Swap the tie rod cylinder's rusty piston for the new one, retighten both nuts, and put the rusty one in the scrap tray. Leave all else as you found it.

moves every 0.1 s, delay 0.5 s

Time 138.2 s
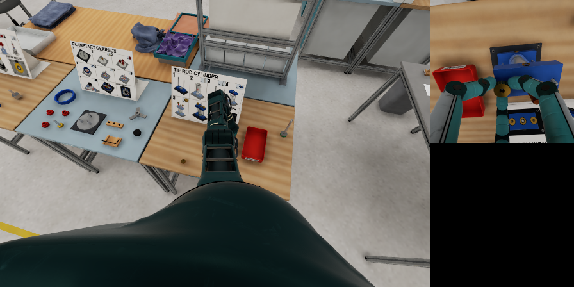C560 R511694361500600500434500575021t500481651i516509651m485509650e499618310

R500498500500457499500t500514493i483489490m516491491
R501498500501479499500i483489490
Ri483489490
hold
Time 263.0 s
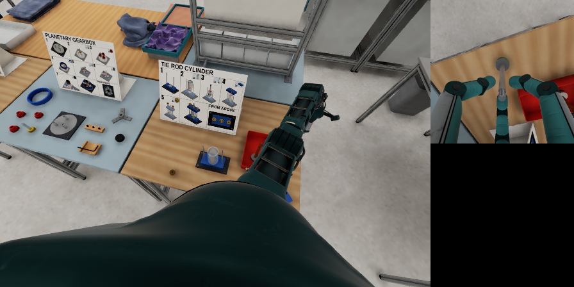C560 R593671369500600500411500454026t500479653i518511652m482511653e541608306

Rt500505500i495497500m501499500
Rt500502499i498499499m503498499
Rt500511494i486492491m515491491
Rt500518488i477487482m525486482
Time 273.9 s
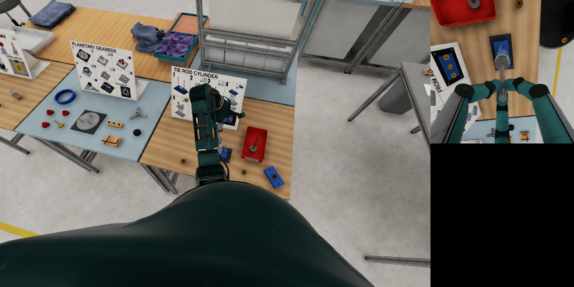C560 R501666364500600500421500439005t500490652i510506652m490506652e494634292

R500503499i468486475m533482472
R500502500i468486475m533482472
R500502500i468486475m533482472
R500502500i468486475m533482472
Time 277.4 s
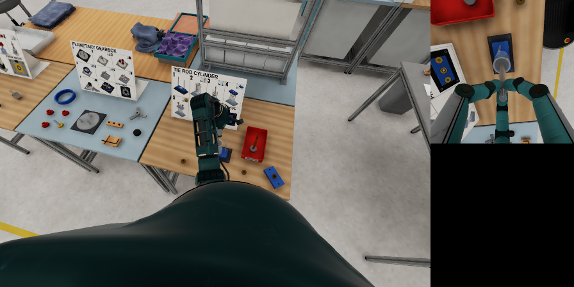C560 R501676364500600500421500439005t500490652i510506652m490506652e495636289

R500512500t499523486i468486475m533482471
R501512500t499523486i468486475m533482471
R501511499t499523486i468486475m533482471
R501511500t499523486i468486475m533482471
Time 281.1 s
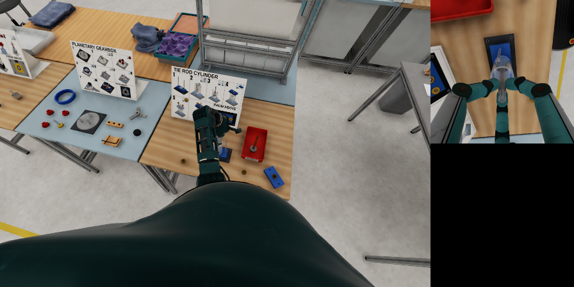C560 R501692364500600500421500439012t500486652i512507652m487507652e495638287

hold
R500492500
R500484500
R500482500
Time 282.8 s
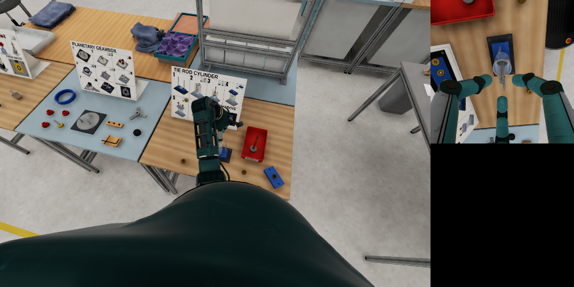C560 R502679363500600500421500439039t500472653i524514653m476514653e496637288

R532502483500503499500
R531502483500503500500m494503499
R530502482500503500500
R531503483500503500500
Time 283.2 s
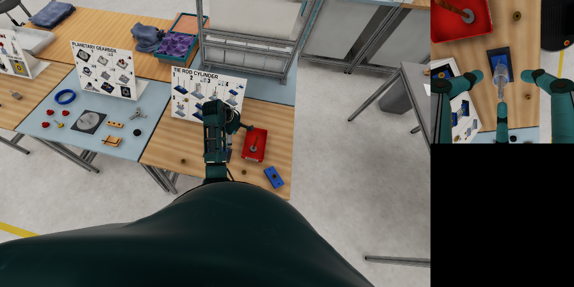C560 R513677357500600501418500442072t500455653i538522653m462522653e499639284

R534509483500503499500
R536515482500503499500
R537518481500503500500
R537519480500504500500
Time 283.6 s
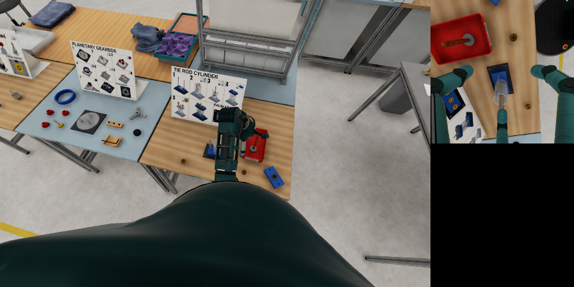C560 R528679349500600500416500446101t500441653i551529653m449529653e505643277

R537519480500504500500
R536518480500503499500
R537518479500503499500
R535520481500504499500
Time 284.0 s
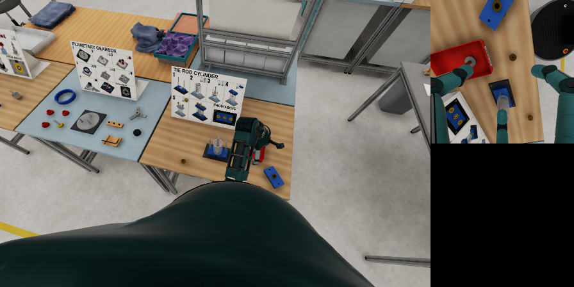C560 R541683342500600500414500450101t500441653i551529653m449530652e508644273

R525528486
R515535491500502500500
R510539492500503500500
R509538493
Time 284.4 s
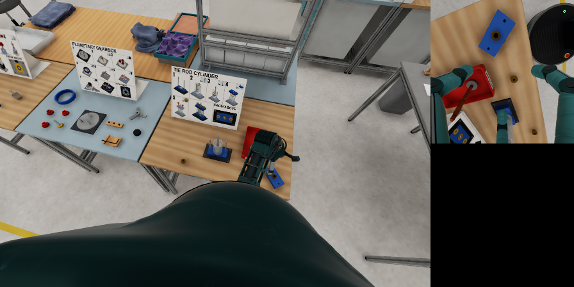C560 R560692332500600500411500455101t500441653i551529653m449530652e513645267

R505531496
R502522499
R500512500
hold
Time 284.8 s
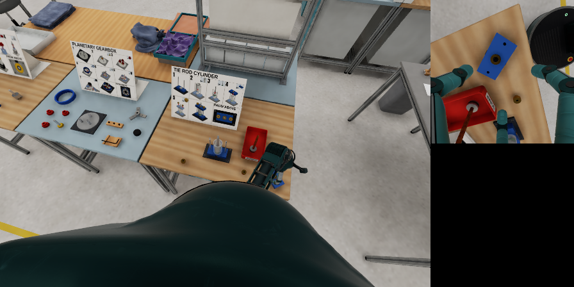C560 R568707327499600500409499459101t500441653i551529653m449530652e515645266

hold
hold
R501505500t500501500m501499500
R502510501t500509500i490494500m511494500
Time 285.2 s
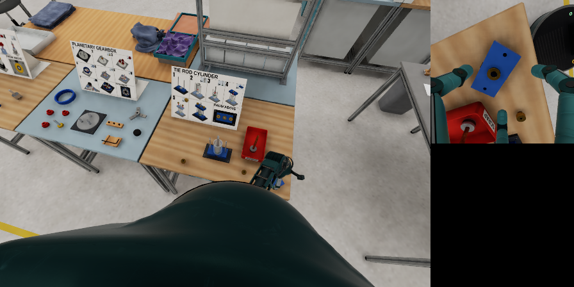C560 R569717326499600500409499459101t500441653i551529653m449530652e516645266

R502512501t500503500i499499500m502499500
R501512501t500506500i493496500m508495500
R501511501t500498500i502501500m498501500
R500511501m498501500
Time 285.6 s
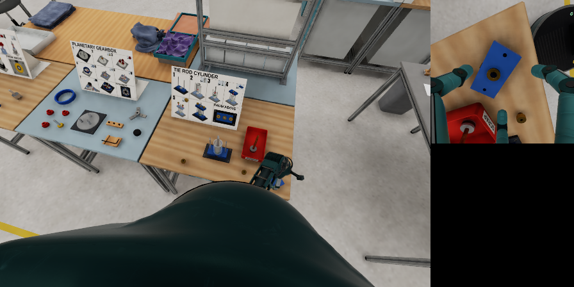C560 R570717326500600500409500459101t500441653i551529653m449530652e516645266

R500511500
R500510500
R500506500
hold
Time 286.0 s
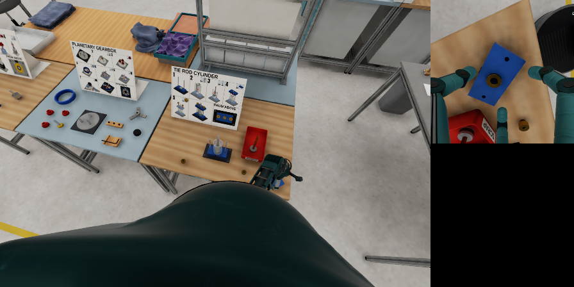C560 R570722326500600500409500459089t500447653i546526653m455526652e517644268

hold
hold
Rt500505500i496497500m505497500
Rt500511500i491495500m510494500
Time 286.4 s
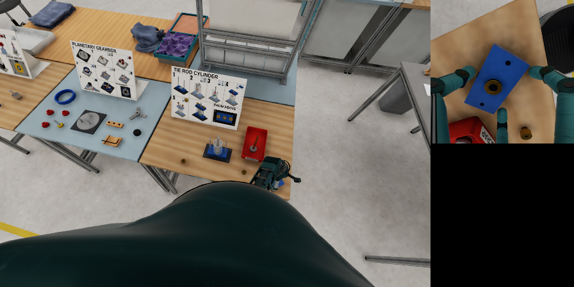C560 R570727327500600500409500459093t500445653i547527653m453527652e519643270

Rt500512500i490494500m510494500
Rt500507500i490494500m510494500
Rt500501499i497498499m503498499
Rt500512497i485491496m515491496
Rt500524493i474485490m527485490
R501500500t500529491i469482487m530482487
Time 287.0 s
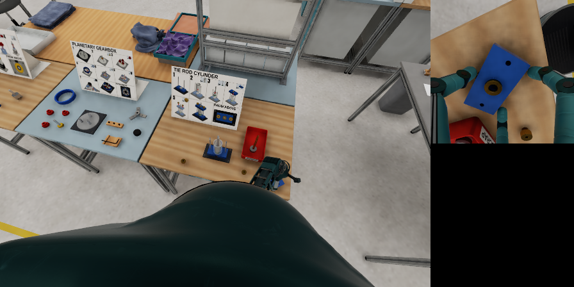C560 R570727327500600500409500459085t500449653i544525653m456525652e519643270

Rt500531491i475485490m525485490
Rt500535490i476485490m522486491
Ri481487492m520486492
Ri482486492m519485492
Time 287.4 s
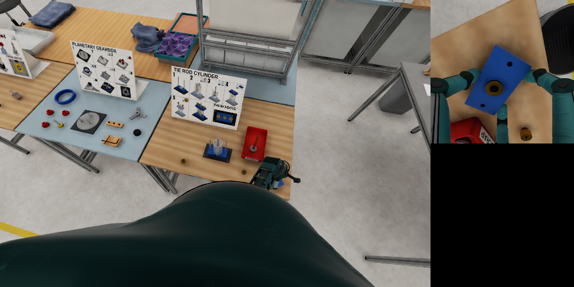C560 R570727327500600500409500459070t500453652i536521652m465520652e519643270

Ri482485492m519485491
R500498500i482484492m518484491
R500496500i483483492m518483491
R500493501i483483491m517482491
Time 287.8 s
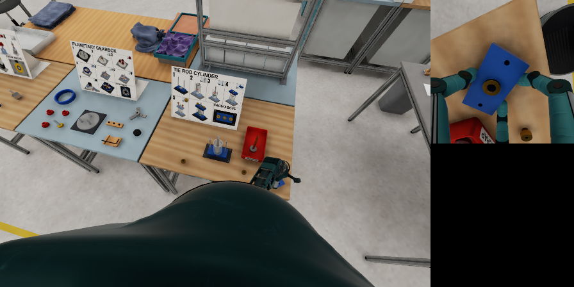C560 R570727326500600500409500459060t500450652i528516650m472516650e519643270

R500492500i484482491m517481491
R500485500i484481491m516481491
R500471499i485481491m516481491
R499463500i486481492m515480491
R496462501500499500500i486481492m515480491
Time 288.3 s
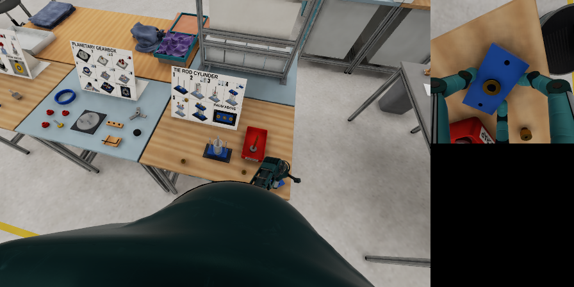C560 R570726326500600500409500459060t500450652i528516650m472516650e518644269

R494462501500498500500i487480492m514480491
R494462502500498500500i487480492m513479492
R489465504500496500500i488480492m513479492
R481471508500493500500i488480492m512479492
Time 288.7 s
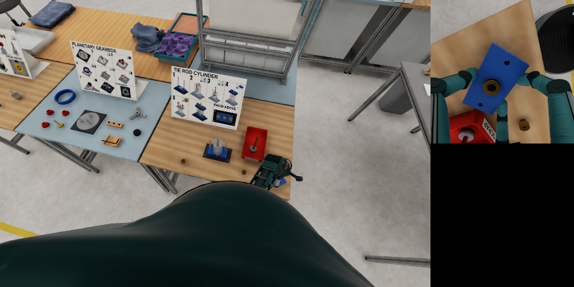C560 R570717326500600500409500459060t500450652i528516650m472516650e516645266

R476474510499491500500i489479493m512479492
R474474510500491500500i490479493m511478492
R474475510500491500500i490479493m511478492
R474475510500491500500i491479493m510478492
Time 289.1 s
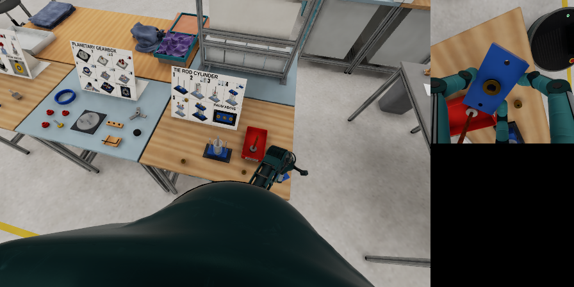C560 R568703327500600500409500458060t500450652i528516650m472516650e514646265

R472479512500490500500i491478493m510478493
R469486515500489501500i491478493m510478493
R467491517500488501500i491478493m510478493
R466492518500488500500i491478493m510478493
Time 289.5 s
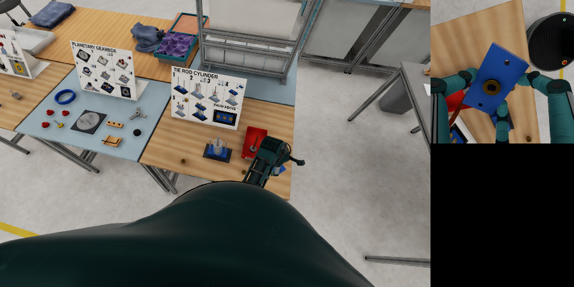C560 R557690331500600500416500446060t500450652i528516650m472516650e511646264

R466492518500488500500i491478493m510478493
R467492517500488500500i491478493m510478493
R467492517500488500500i491478493m510478493
R467492517501489501500i491478493m510478492
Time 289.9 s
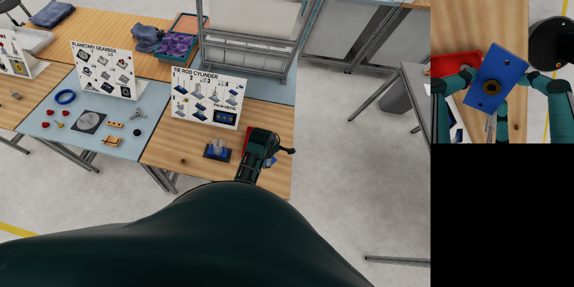C560 R546683336500600500424500435060t500450652i528516650m472516650e509646266

R466493517501488501500i491478493m510478492
R466493516500488500500i491478493m510478492
R467494516500488500500i491478493m510478493
R470497515500488500500i491478493m510478493
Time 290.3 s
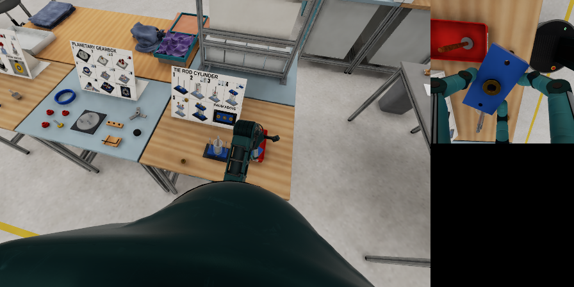C560 R530680344501600499439500421060t500450652i528516650m472516650e505645270

R473498514501487501500i491478493m510478493
R473498514501487501500i491478493m510478492
R478499511500490500500i491478493m510478492
R486501507500494500500i491478493m510478492
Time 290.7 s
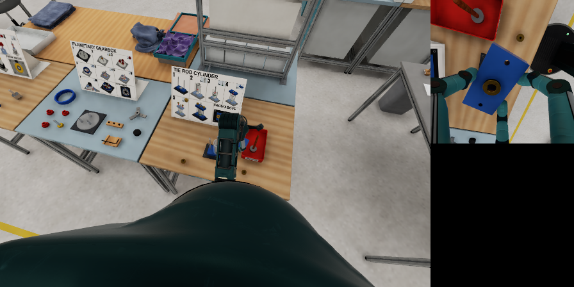C560 R515677352501600500454500411060t500450652i528516650m472516650e502643275

R493501503i491478493m510478493
Ri491478493m510478493
R500499499t500536489i491478493m510478493
Ri491478493m510478493
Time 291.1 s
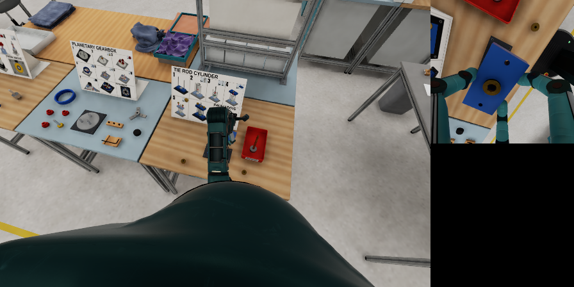C560 R503677358500600500472500404060t500450652i528516650m472516650e499642279

R500499499501500500500i491478493m510478493
Ri491478493m510478493
R500499500i491478493m510478493
R500500500i491478493m510478493
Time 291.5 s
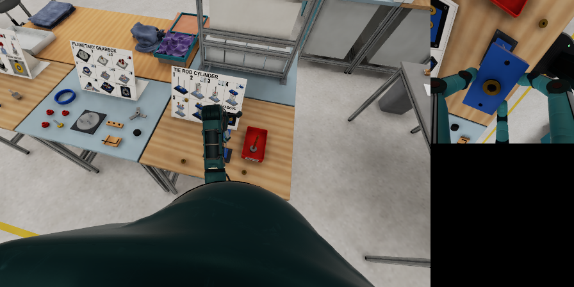C560 R500677359500600499475499403060t500450652i528516650m472516650e499641280

R500502501i492478493m510478493
R500503501i492478493m510478493
R500503501i492478493m510478493
R500503501i491478493m510478493
